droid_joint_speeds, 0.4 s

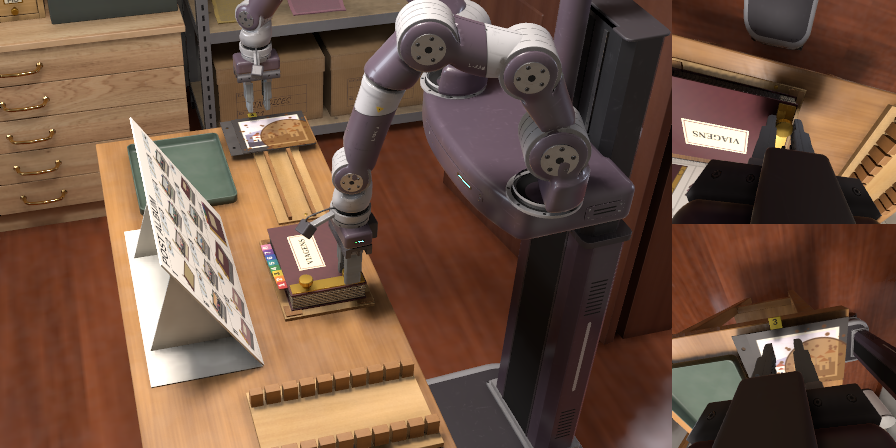R joints 46 45 24 77 1 34 46, 376 -514 925, 0 1 -100, -100 5 0, 28. L joints -19 24 39 102 0 16 -161, 370 84 930, 0 0 -100, 0 100 0, 23. Torso joints 794. Base. Camera 842 1343 2129, -26 -73 -63, -95 32 2

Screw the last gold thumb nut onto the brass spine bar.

[0.00, -0.01, 0.00, 0.01, 0.00, 0.00, 0.00, 0.70, 0.00, 0.00, 0.00, 0.00, -0.02, 0.01, -0.10, 0.84, 0.000, 0.000, 0.000, 0.000]
